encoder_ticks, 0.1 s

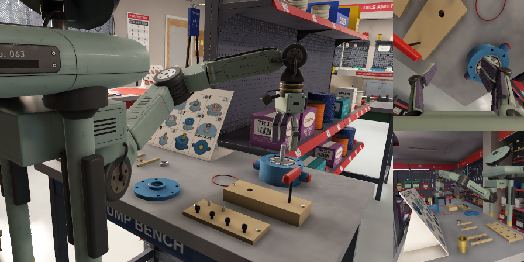R joints -18 118 79 81 -116 -104 -24, 694 -246 161, 0 0 -100, 70 71 0, 90. Torso joints 595. Base. Camera -161 -561 399, 78 58 -24, 61 -79 3
1844,3386,2949,2965,726,867,1773,90,595,0,0,2048

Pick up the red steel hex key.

1847,3389,2937,2998,716,871,1825,94,593,0,0,2048
